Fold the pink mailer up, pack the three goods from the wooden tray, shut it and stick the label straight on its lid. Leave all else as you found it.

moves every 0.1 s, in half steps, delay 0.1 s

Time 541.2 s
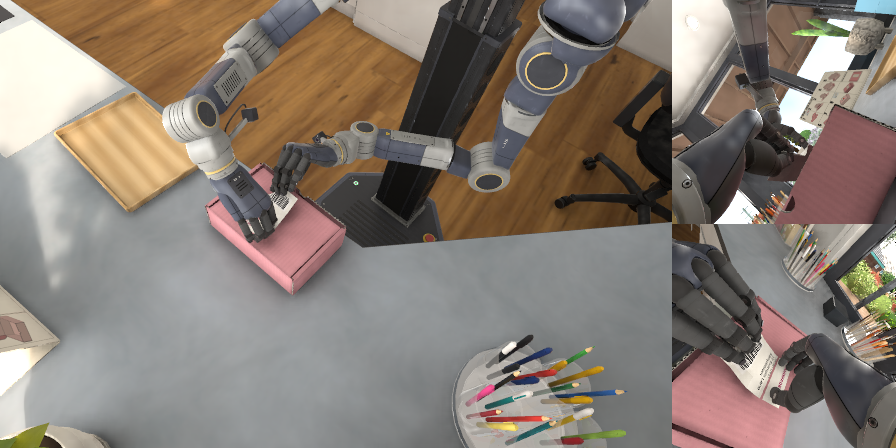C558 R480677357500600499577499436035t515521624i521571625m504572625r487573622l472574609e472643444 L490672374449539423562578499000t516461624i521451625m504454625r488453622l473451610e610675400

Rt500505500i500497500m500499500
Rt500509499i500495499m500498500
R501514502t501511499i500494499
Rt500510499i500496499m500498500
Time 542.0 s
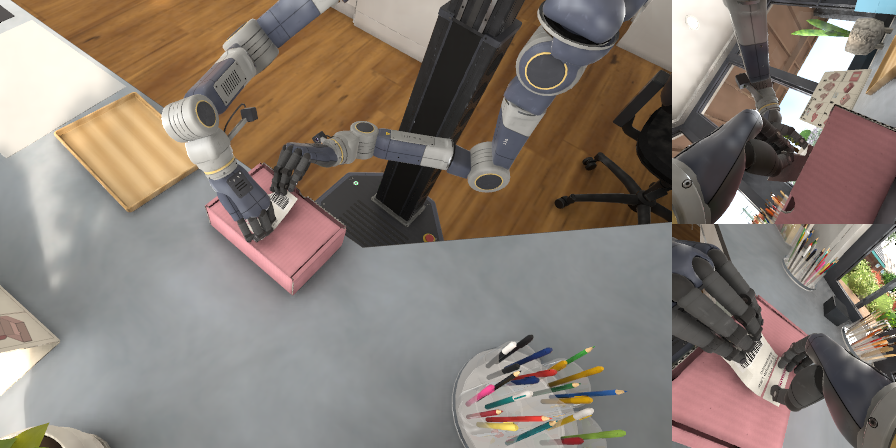C558 R479677357500600500577500436030t516524624i521568625m504570624r487573622l472574609e471643444 L490672374449539423562578499000t516461624i521451625m504454625r488453622l473451610e610675400

Ri500502501
Rt499500500
hold
Ri500501500
Rt499500500 Lt502494498i500503499m500501500
L494492500t501498499i500501500
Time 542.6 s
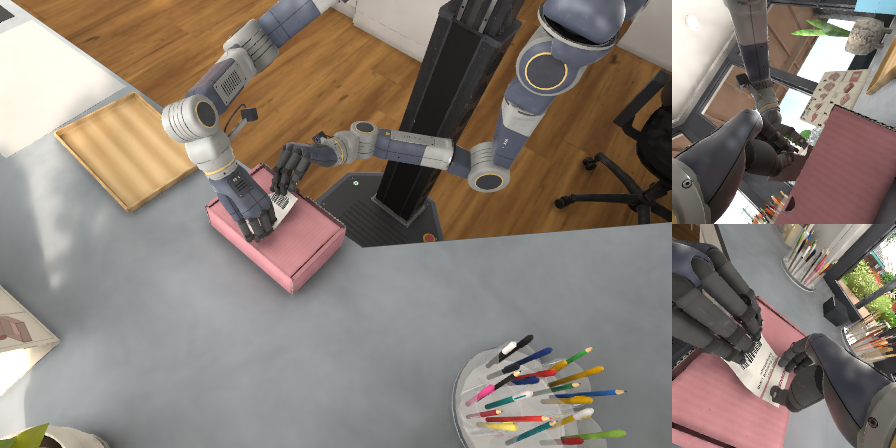C558 R480677357500600500577499436031t516523624i521570625m504569625r487573622l472574609e472643444 L490672374449539423562578499000t516461624i521451625m504453625r488453622l473451610e610675400

L487486498t500501500i500499500m500499500r500499500l500499500
L484484500t500502500i500497501m500498500r500497500l500497500
Rt500500501m500503501 L486486499t501503500i500495501m500496500r500496500l500496500
L490490501t502503500i500493501m500495500r500495500l500495500
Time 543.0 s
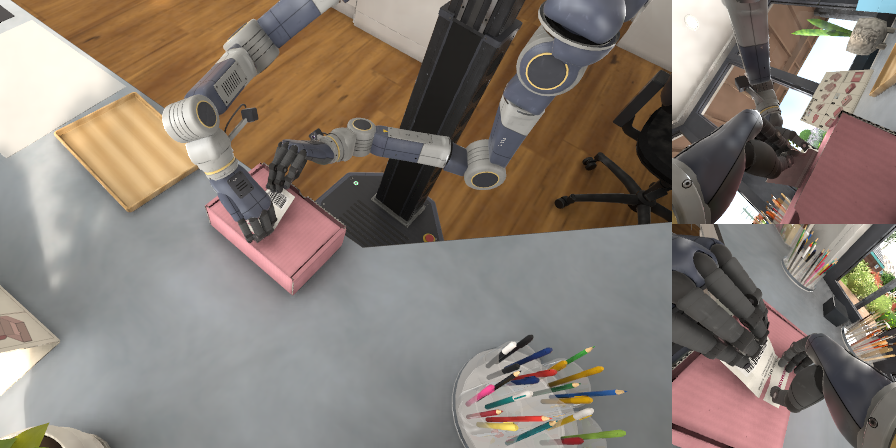C558 R480677357501600499577499436031t515523624i521570625m504568624r487573622l472574609e472644444 L486669374450539423562578499001t513466625i521450625m504451625r488450622l473448609e607675402

L496494501t503510500i500484500m500484501r500486500l499485500
Lt503520499i500476501m500474502r500474501l499481500
Lt503522498i500480499m500480500r500480500
R503514503i500501500 Lt501519498i500488499l500490500
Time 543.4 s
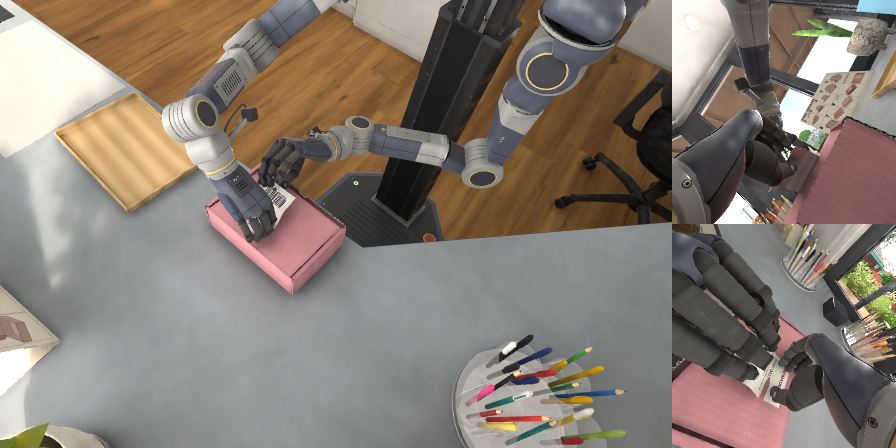C558 R480677357500600499577499436032t516523624i521570625m504569625r487573622l472574609e472643444 L486668374449539423562578499042t518485624i521428626m504427626r488427622l472429610e607675402

Lt499513498r500497499l501493500
hold
Lt496503500
Lt496500500
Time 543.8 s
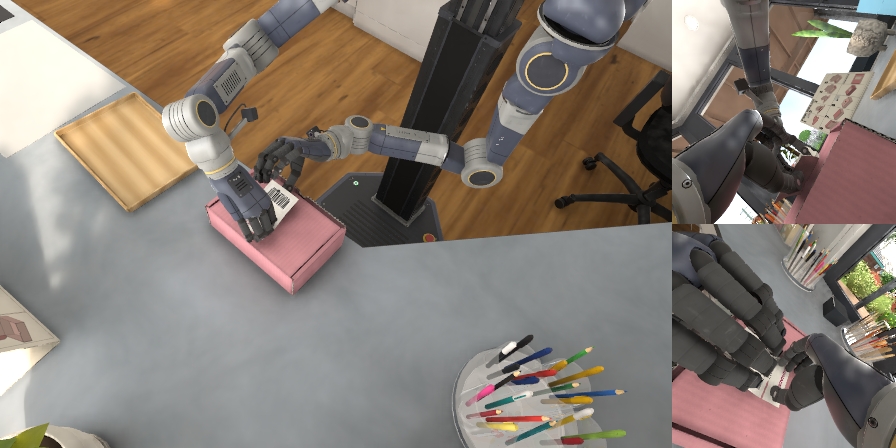C558 R480677357500600499577499436032t515523624i521571625m504570625r487573622l472574609e472644444 L486668374449539423562579499051t520492622i521426625m504426625r488425622l473423610e606675403

Lt495498501
Lt494497501
Lt494498501
Lt494499501
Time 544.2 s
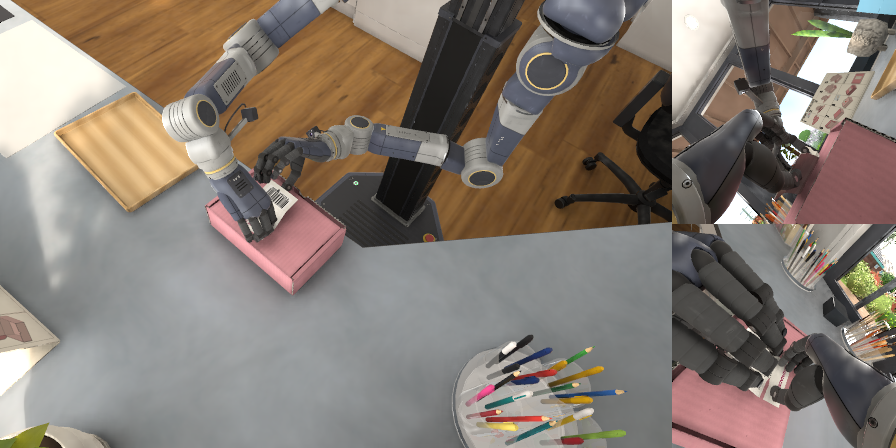C558 R480677357500600499577499436032t515523624i521571625m504570625r487573622l472574609e472644444 L486668374449539423562579499046t516487624i521426625m504426625r488425622l473423610e606675403

Lt495500501
Lt496500500
Rt500498500i500501500 L503498503t501496500
Rm500502500 L502498506t503494500
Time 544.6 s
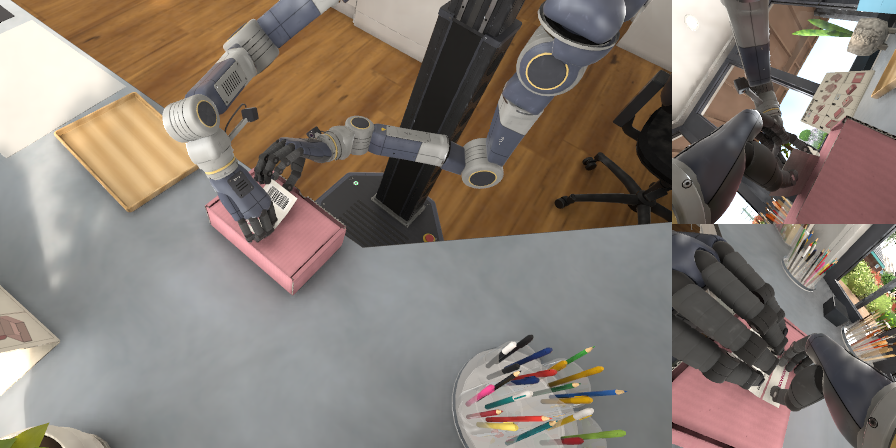C558 R480677357500600500577500436033t515523624i521571625m504570625r487573622l472574609e472643444 L486668374449539423562578499045t512486624i521426625m504426625r488425622l473423610e607675402

L502498506
L503498503
Rt500498501m501502501 L504498505
Rm501502501 L504498505
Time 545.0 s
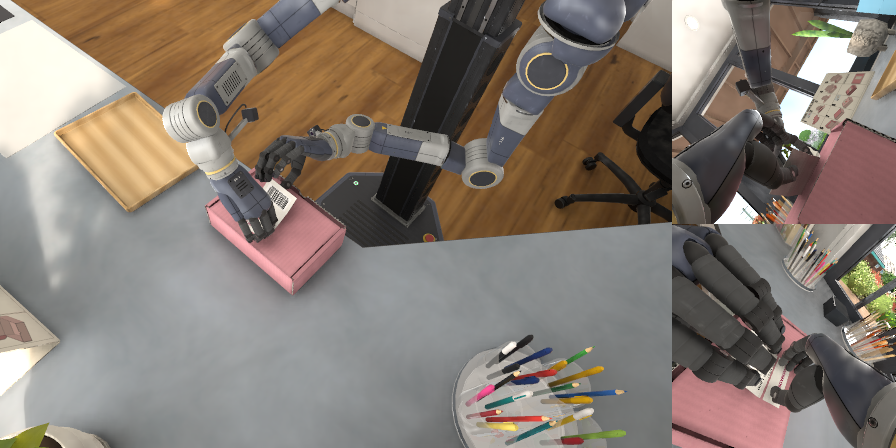C558 R480677357500600500577500436034t515523624i521572625m504571625r487573622l472574609e472643444 L486668375449539423562578499040t514481624i521426625m504426625r488425622l473423610e607675402

L504498505
Rm500502501 L505500503
Rt499497501 L505500503
Rm500503501
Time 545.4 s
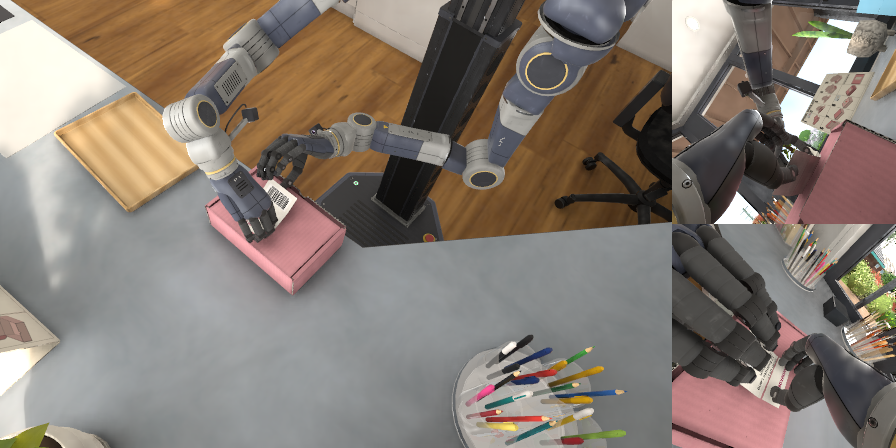C558 R480677357500600500577500436034t515523624i521572625m504571625r487573622l472574609e472643444 L487668376449539423562578499040t515481624i521426625m504426625r488425622l473423610e608675402

L503498503
L503498503
Rm499502501 L503500503
L504500505
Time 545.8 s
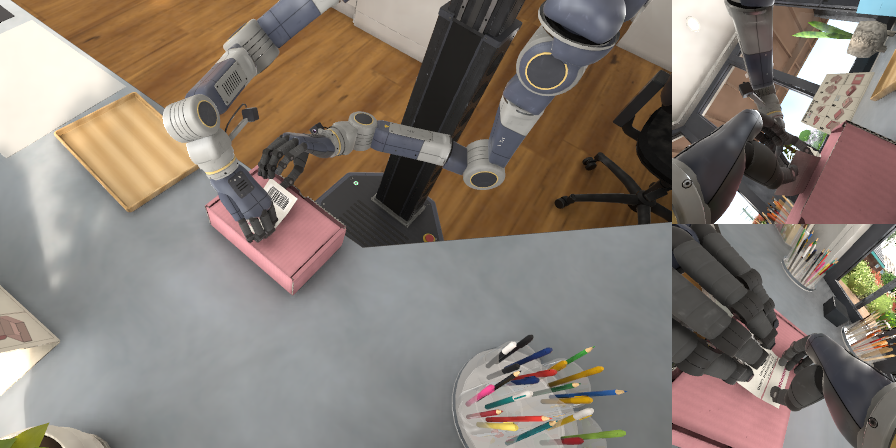C558 R480677357500600500577500436034t515523624i521572625m504572625r487573622l472574609e472643444 L488668377449539423562578499040t515481624i521426625m504426625r488425622l473423610e608675402

Rt500496501 L504500505
hold
Rt500496500 L501500502
hold
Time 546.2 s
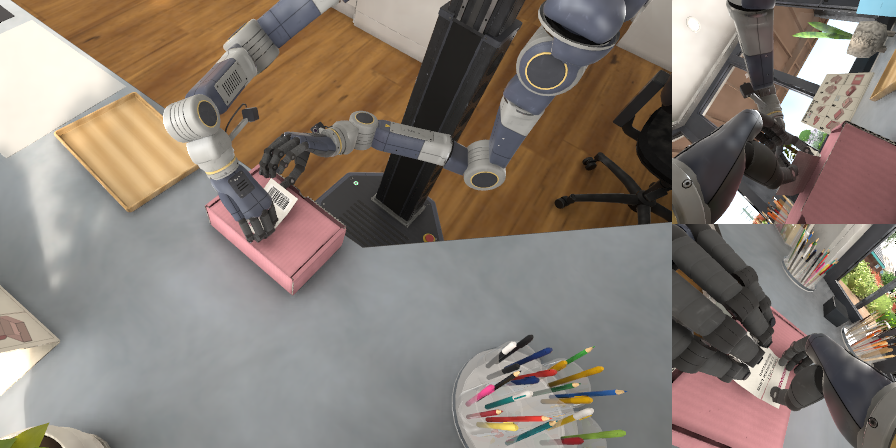C558 R480677357500600500577500436035t515522625i521572625m504572625r487573622l472574609e472643444 L488668377449539423562578499040t515481624i521426625m504426625r488425622l473423610e608675401

hold
Rm500502501
hold
hold
L498500501
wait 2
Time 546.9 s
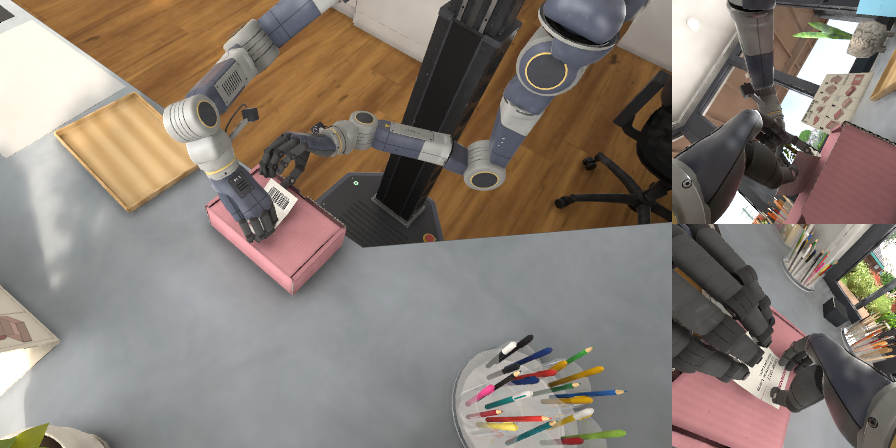C558 R480677357500600499577499436035t515522624i521572625m504572625r487573622l472574609e472644444 L488668378449539423562578499040t515481624i521426625m504426625r488425622l473423610e608675401

hold
hold
Rt500497501 L503500503
L505500506
Rm501502501 L505500506
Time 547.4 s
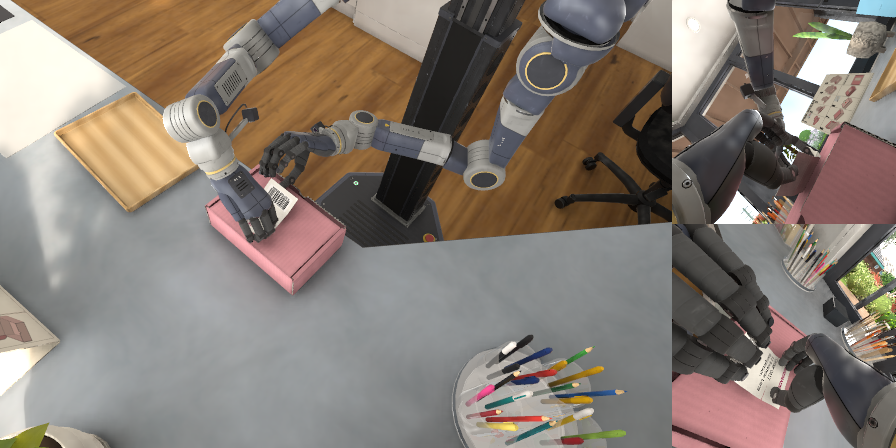C558 R480677357500600499577499436035t515522624i521572625m504572625r487573622l472574609e472644444 L488668378449539423562578499040t515481624i521426625m504426625r488425622l473423610e608675401

Rt501496501 L507500505
L507498505
Rm500502501 L508498506
Rt500496501 L507500508
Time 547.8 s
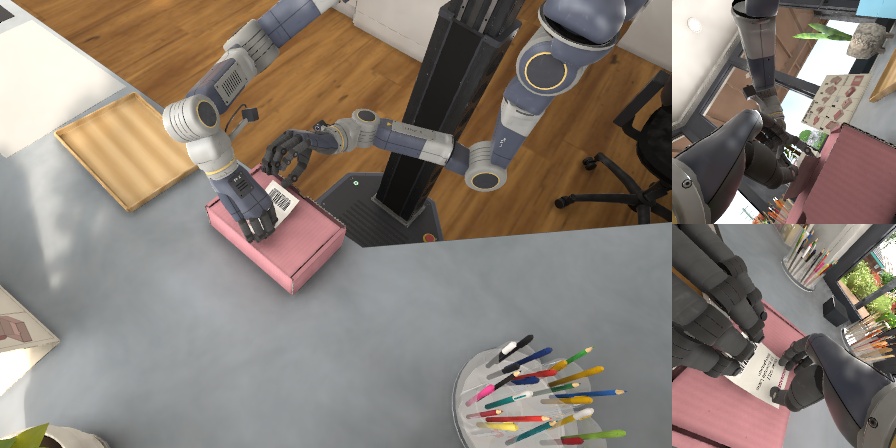C558 R480677357500600499577499436035t515522624i521572625m505572625r487573622l472574609e472644444 L490668379449539423562578499040t515481624i521426625m504426625r488425622l473423610e609675400

L507500508
L508498509
R500514503 L508496509
L508498509
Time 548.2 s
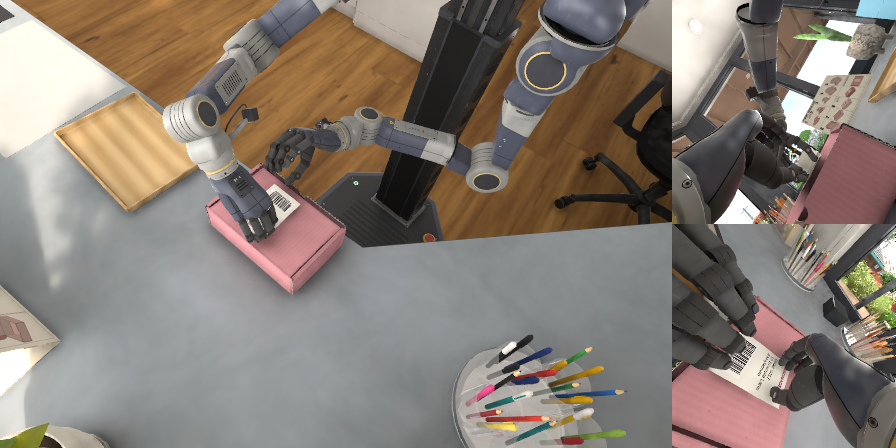C558 R480677357500600499577499436035t515522624i521572625m504572625r487573622l472574609e472643444 L491667381449539423562579499040t515481624i521426625m504426625r488425622l473423610e610675400

L508498509
L507498508
Rm499502501 L505498506
Rt499496501
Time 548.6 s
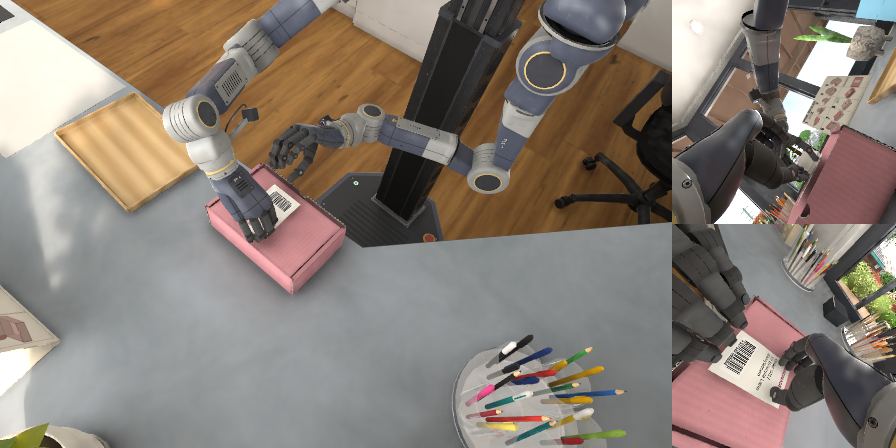C558 R480677357500600499577499436035t515522625i521572625m504572625r487573622l472574609e472643444 L493667383449539423562578499040t515481624i521426625m504426625r488425622l473423610e611675399

hold
hold
R500504503503500500500t500495501 L522484489507496502500
R500492503 L543470476513490502500
R501486504t500497500 L550464472515490502500
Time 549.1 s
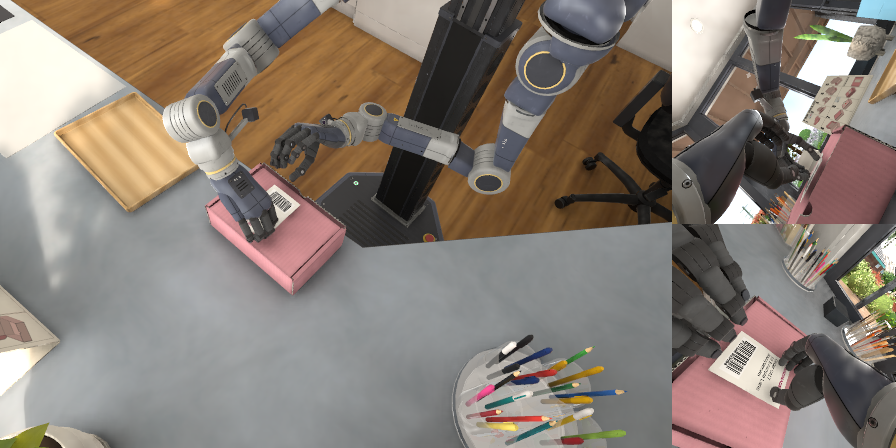C558 R480677357500600501577501436038t515519625i521572625m503573626r487573622l472574609e471643444 L496665381451541423561579503040t515481624i521426625m504426625r488425622l473423610e613675397

R504482510t500502499m501499499 L551464471515490502500
R505486512t500504499 L554470468514488504500
R505494509m500498499 L556476467513488502500
R505498506m500499500 L555478465513490502500
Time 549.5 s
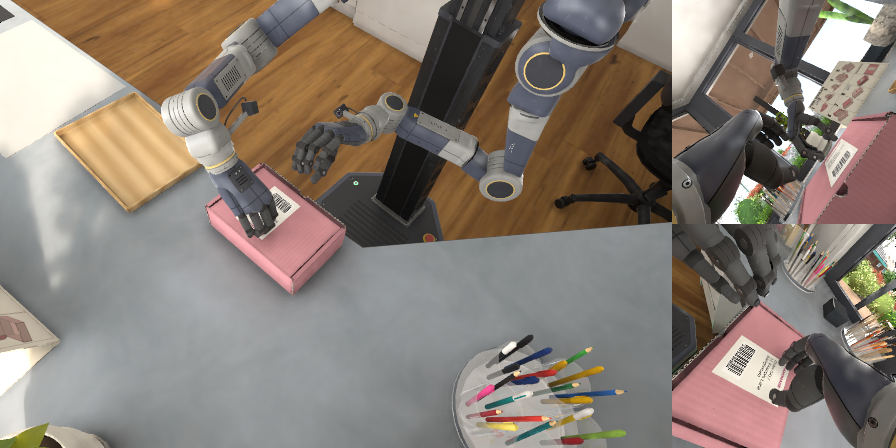C558 R480674359500600501577500436036t515521625i521572625m504572625r487573622l472574609e471643445 L509657373457550425559579519040t515481624i521426625m504426625r488425622l473423610e619673392

R507498505 L553480464511492504500
R508496506 L554482461510492502500
R507498508 L556482461510492502500e537484473
R505500506 L558482463510490502500
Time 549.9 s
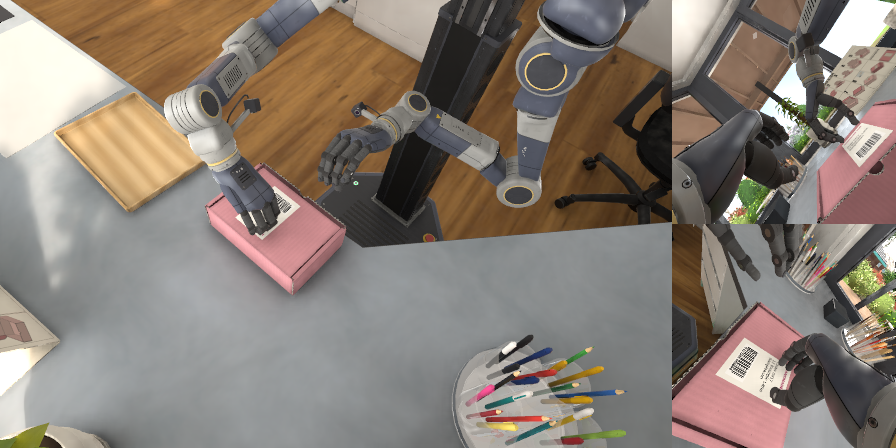C558 R481674360500600501577500436035t515521625i521572625m504572625r487573622l472574609e471644446 L520654366460555427556578528040t515481624i521426625m504426625r488425622l473423610e628670386

R505500506 L556480464511490504500
R505500509 L556482464513492502500
R505502509 L555484465511492501500
R505502506 L555484465510490502500e541476486
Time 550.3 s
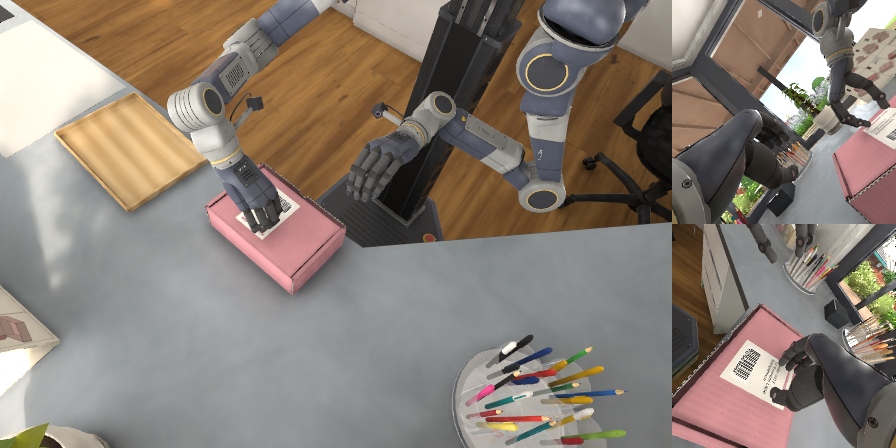C558 R482674361500600501577500436035t515521625i521572625m504572625r487573622l472574609e471645447 L532650357463561430553576538040t515481624i521426625m504426625r488425622l473423610e638666383

R504502505 L555484465510490502500
R503504503 L556486464510492502500
R503504503 L558486463511492504500
R503504503 L558486460511492504500e557458501
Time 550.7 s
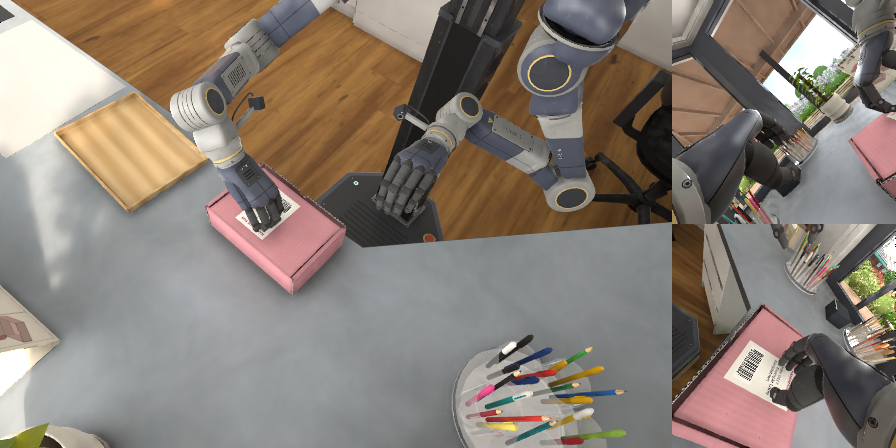C558 R483675362500600501577500436035t515521625i521572625m504572625r487573622l472574609e472646448 L545647349466566433549573548040t515481624i521426625m504426625r488425622l473423610e650658381

R503506503 L555484460510492502500
L533490477
L510496494
L501498502500498500500
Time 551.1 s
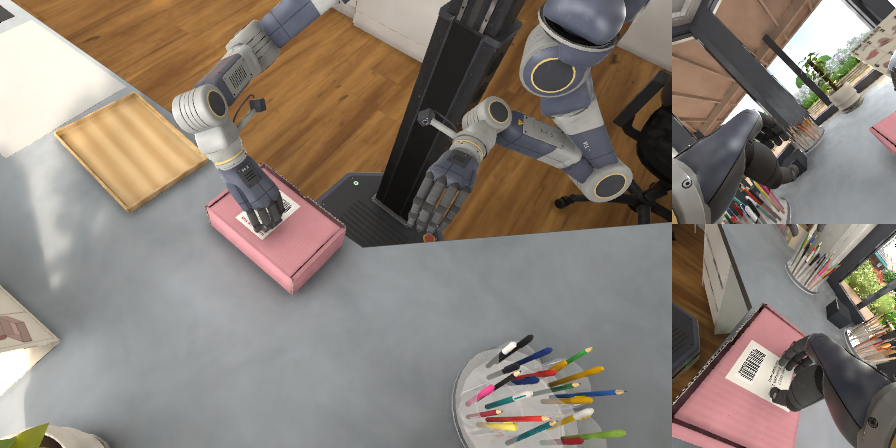C558 R483676362500600501577500436035t515521625i521572625m504572625r487573622l472574609e472646448 L554645342468569435546571554040t515481624i521426625m504426625r488425622l473423610e658652382

hold
hold
L501500502
hold
R501502502
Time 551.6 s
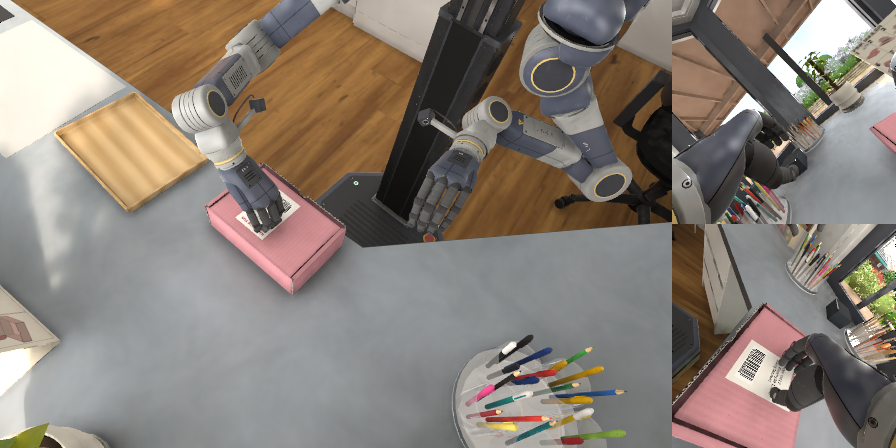C558 R483676362500600501577500436035t515521625i521572625m504572625r487573622l472574609e472646448 L554645342469570435545571554040t515481624i521426625m504426625r488425622l473423610e657653382

R501506502
R501508502
R501510502
R501510502
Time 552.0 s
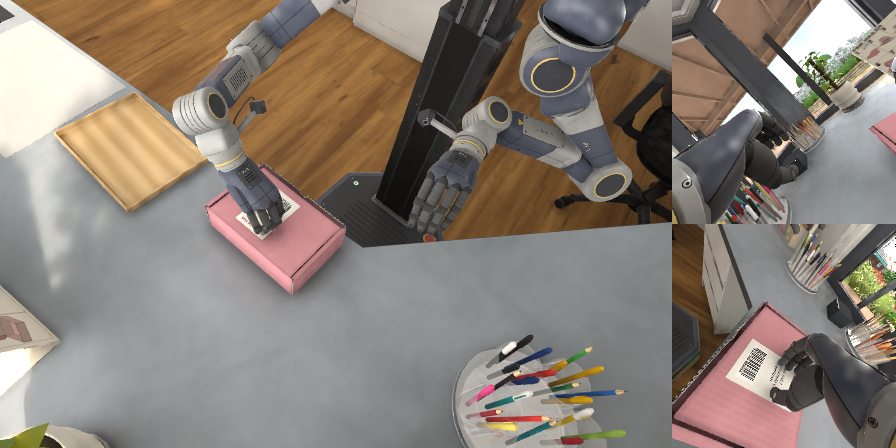C558 R483677362500600501577500436035t515521625i521572625m504571625r487573622l472574609e472647448 L554645342469570435545571554040t515481624i521426625m504426625r488425622l473423610e657652382

R500512503
hold
Rt500501500
hold
R500510503m500501501
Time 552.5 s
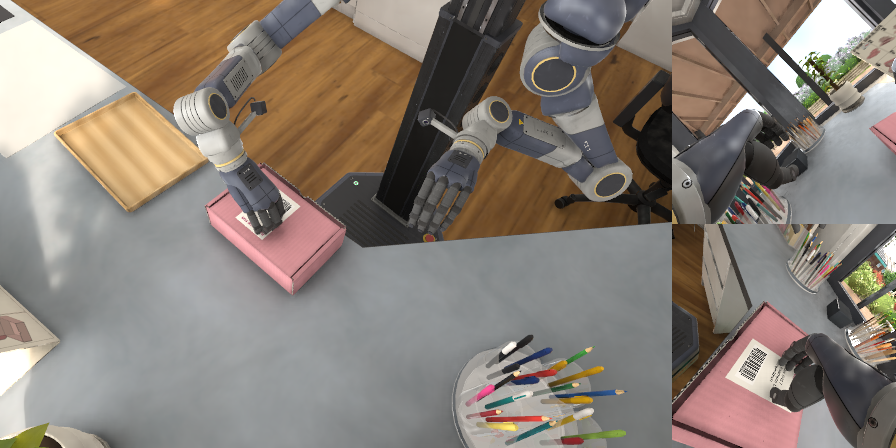C558 R483677362500600500577500436035t515521624i521572625m504571625r487573622l472574609e473647448 L554645342469569435545571554040t515481624i521426625m504426625r488425622l473423610e657653382

hold
hold
Rt500502500
hold
Rm499502501
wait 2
R501498502
R500488500
R503482503
R508482509t500499500m501499500
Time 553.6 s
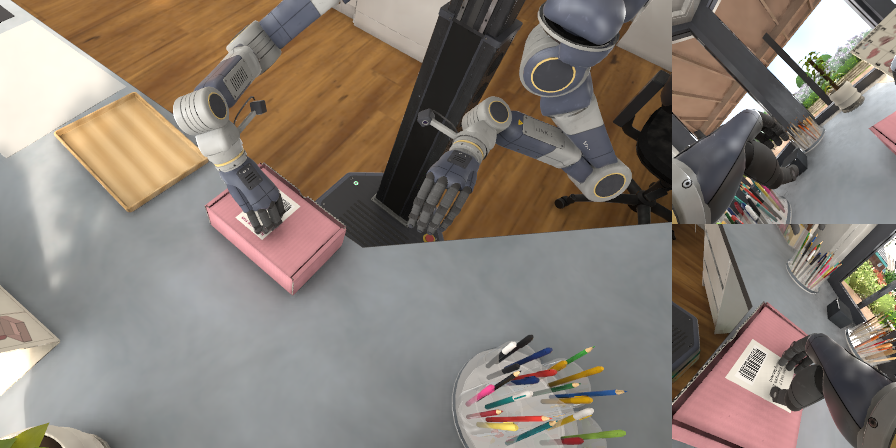C558 R483676362500600501577500436035t515523624i521572625m503573626r487573622l472574609e472646448 L554645342469570435545571554040t515481624i521426625m504426625r488425622l473423610e657653382

R513488515
R514494519
R516500521
R516506521
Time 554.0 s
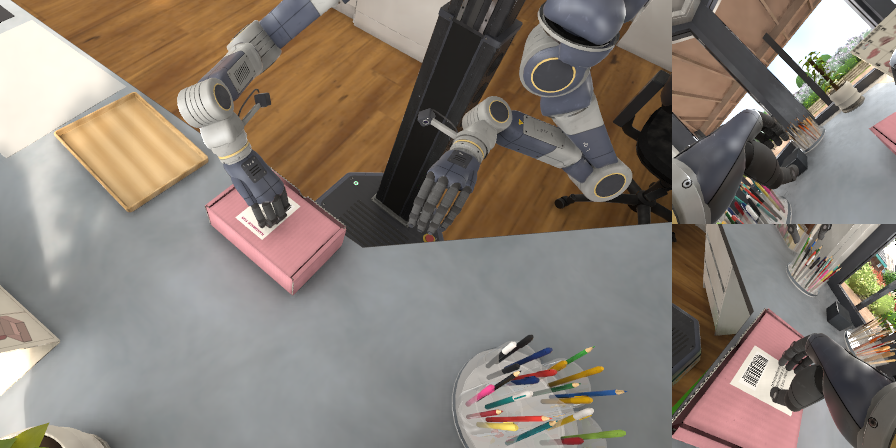C558 R486674365500600501577500436035t515522624i521572625m504572626r487573622l472574609e473648451 L554645342469570435545571554040t515481624i521426625m504426625r488425622l473423610e657653382

R513510515
R507510508
R501506502
hold
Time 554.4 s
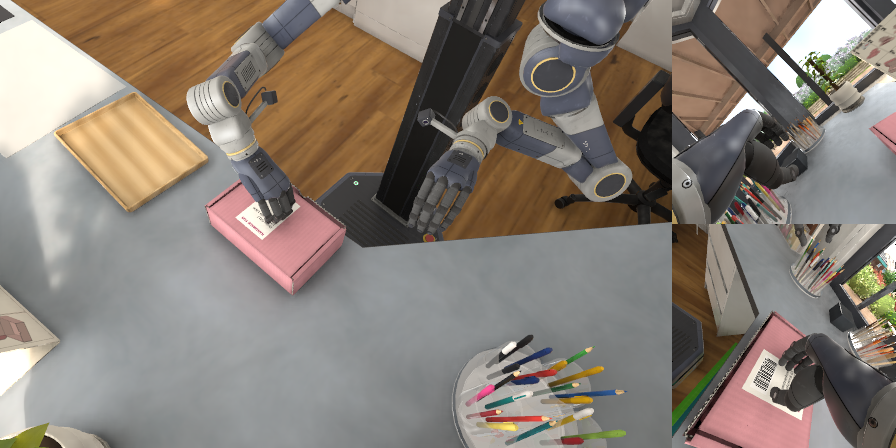C558 R488676367500600501577500436035t515522624i521572625m504572626r487573622l472574609e474650452 L554645342469570435545571554040t515481624i521426625m504426625r488425622l473423610e657653382

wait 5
R500500503
hold
hold
hold
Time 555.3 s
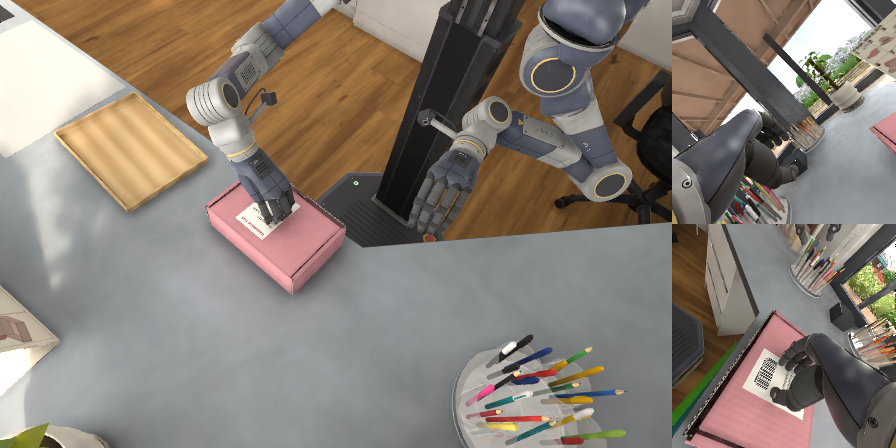C558 R488676367500600501577500436035t515522624i521572625m504572626r487573622l472574609e474650452 L554645342469570435545571554040t515481624i521426625m504426625r488425622l473423610e657653382

R501500502
R501504502
R501508502
R500510503
R500510503
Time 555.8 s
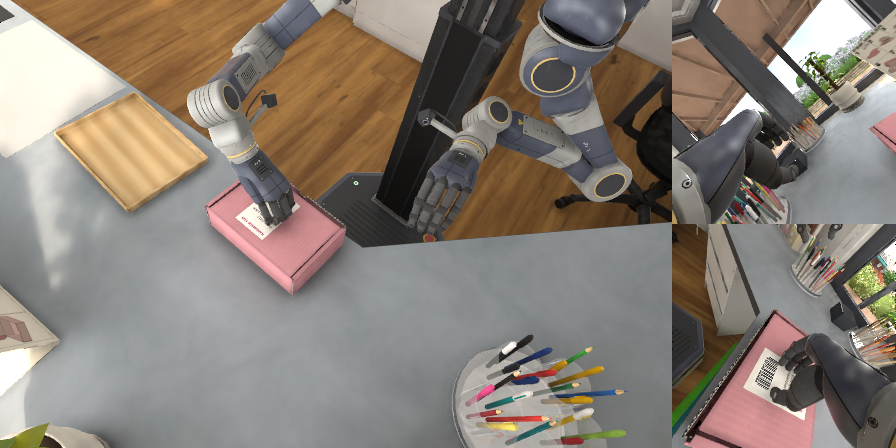C558 R488678367500600500577500436035t515522624i521572625m504572625r487573622l472574609e475651453 L554645342469570435545571554040t515481624i521426625m504426625r488425622l473423610e657653382

R500512503
hold
R500510503
hold
Rm499501500
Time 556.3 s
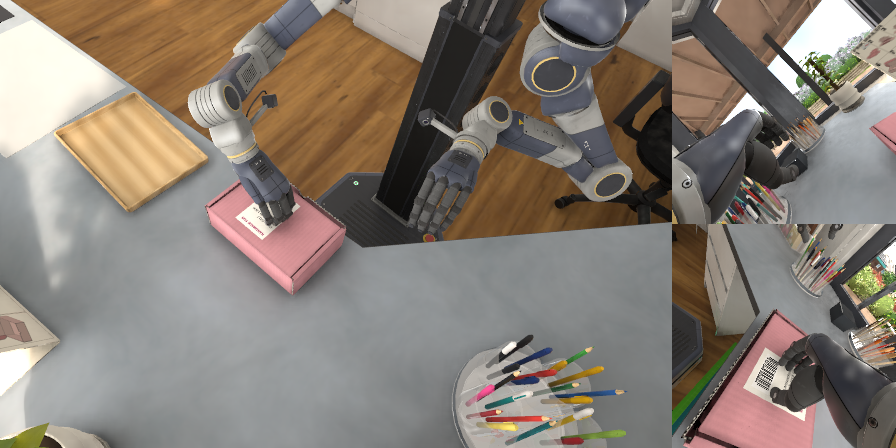C558 R488678367500600500577500436035t515522624i521572625m504572625r487573622l472574609e475651453 L554645342469569435545571554040t515481624i521426625m504426625r488425622l473423610e657653382

hold
hold
R500508503t501500500
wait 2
R500498503m500501501
R503486503
R504480505
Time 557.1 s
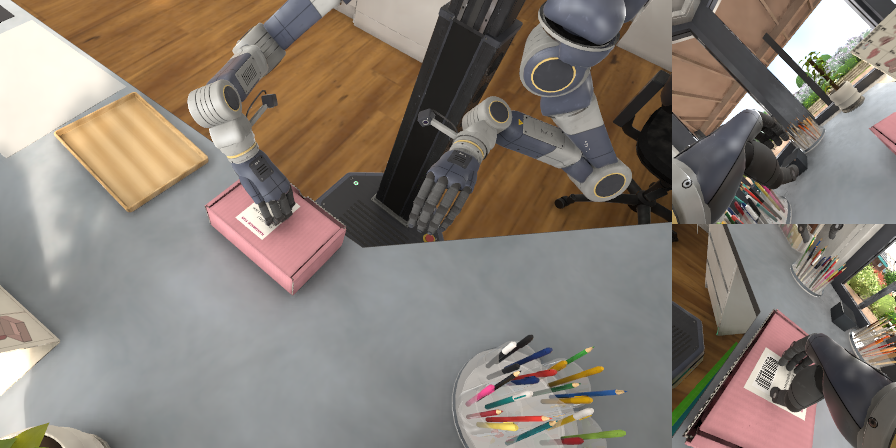C558 R488677367500600501577500436035t515522624i521572625m503573625r487573622l472574609e474651452 L554645342469570435545571554040t515481624i521426625m504426625r488425622l473423610e657653382

R505482509m501499500
R510488515
R514492519m500499500
R516500521
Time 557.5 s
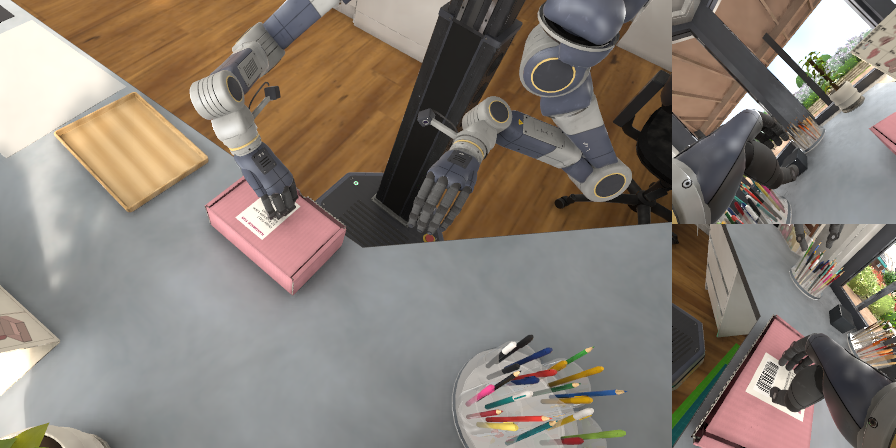C558 R490674370500600501577500436035t515522624i521572625m504572626r487573622l472574609e475651454 L554645342469570435545571554040t515481624i521426625m504426625r488425622l473423610e657653382

R516504518
R512508514499500498500
R504510507
R501508504
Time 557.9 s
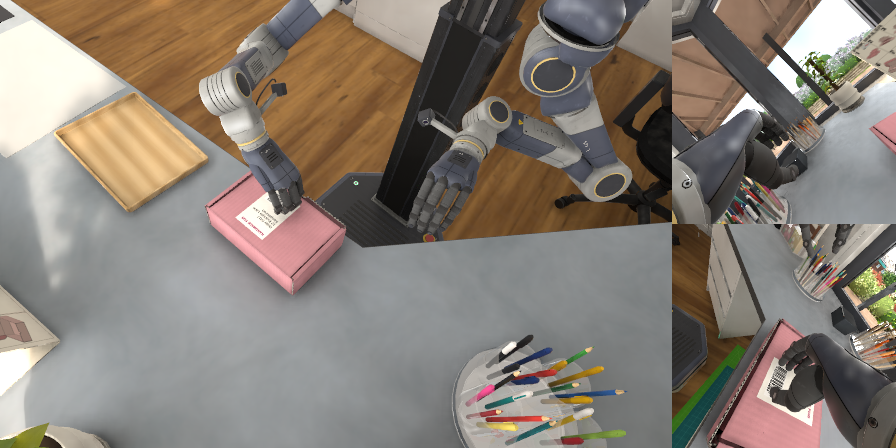C558 R492676373501600500577499436035t515522624i521572625m504572626r487573622l472574609e477654457 L554645342469570435545571554040t515481624i521426625m504426625r488425622l473423610e657653382

hold
hold
hold
R501502502
R501506502
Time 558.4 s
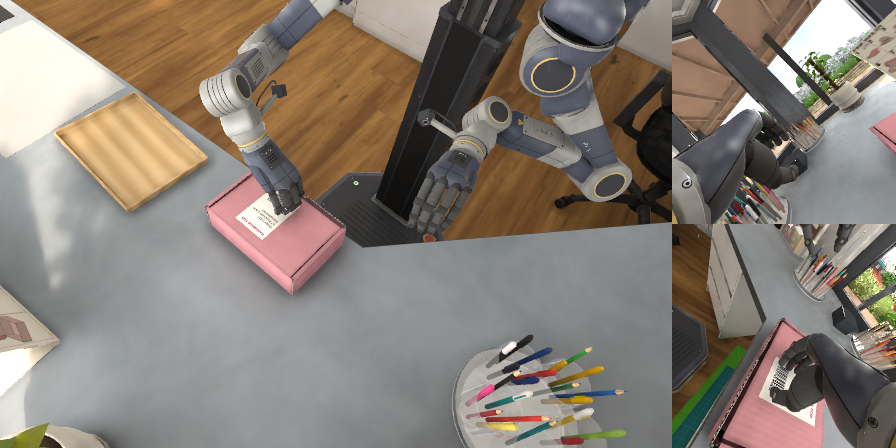C558 R492676373501600500577500436035t515522624i521572625m504572626r487573622l472574609e477654457 L554645342469570435545571554040t515481624i521426625m504426625r488425622l473423610e657653382

R501508502
R500508503
R500510503
R501510502
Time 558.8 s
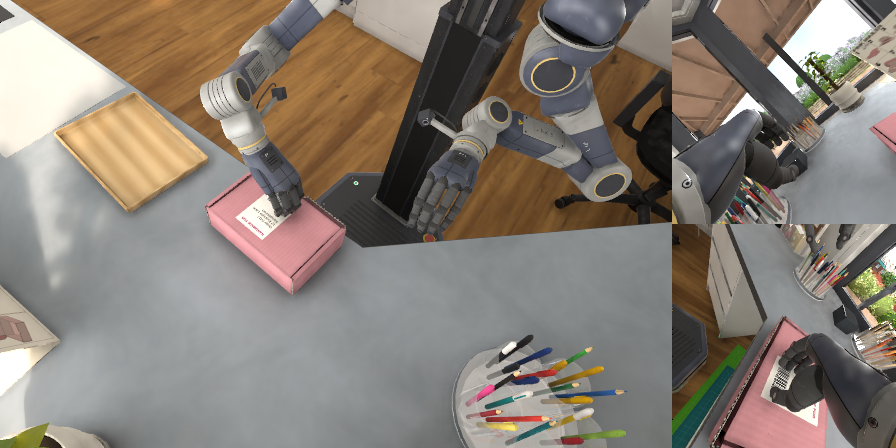C558 R492678373501600500577499436035t515522624i521572625m504572625r487573622l472574609e477655457 L554645342469570435545571554040t515481624i521426625m504426625r488425622l473423610e657653382

R501512502
Rt499500500
R500510503
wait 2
R500508503
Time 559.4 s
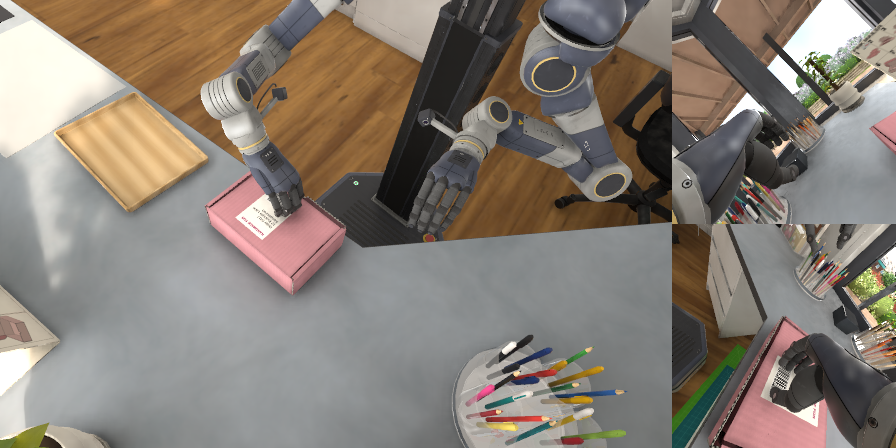C558 R492678373500600500577500436035t516522624i521572625m504572625r487573622l472574609e477655457 L554645342469570435545571554040t515481624i521426625m504426625r488425622l473423610e657653382

hold
Rt499501501m501501501
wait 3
R503496500
R503480500501498502500
R495458504m499500500
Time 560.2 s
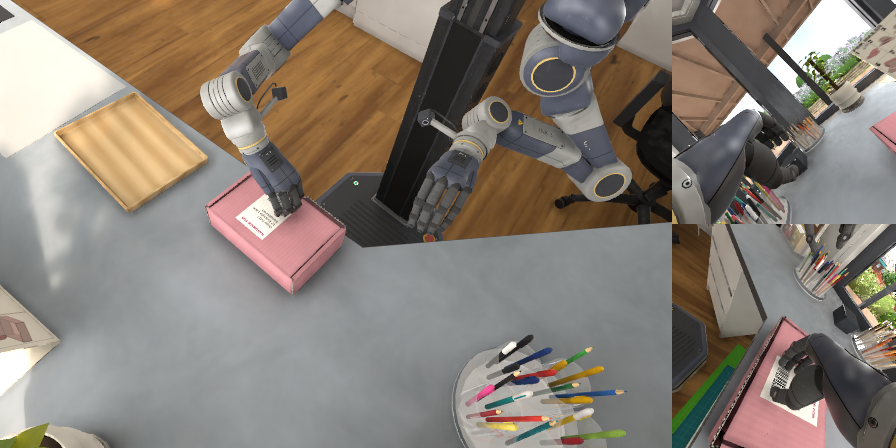C558 R492675373500600501577501437035t515522625i521572625m505573626r487573622l472574609e477654456 L554645342469570435545571554040t515481624i521426625m504426625r488425622l473423610e657653382

R491448508t500499499
R492464507
hold
hold
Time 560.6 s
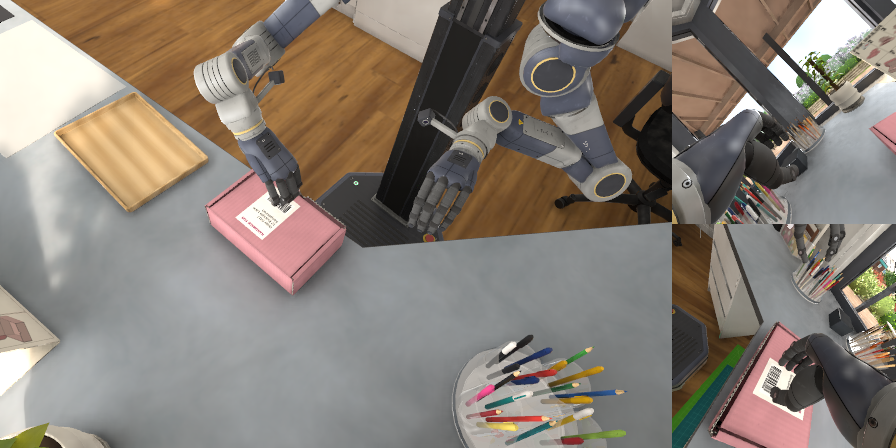C558 R490669373500600501577501437035t515522624i521572625m504572626r487573622l472574609e474651455 L554645342469570435545571554040t515481624i521426625m504426625r488425622l473423610e657653382

R501500502
R500496503500502500500t500495500i500505500m500504499r500504500l500505500
R485480510499504498500t500487500i500513500m500513499r500512500l500513501
R471464518497504497500t501480500i500520500m500517500r500519500l500520498
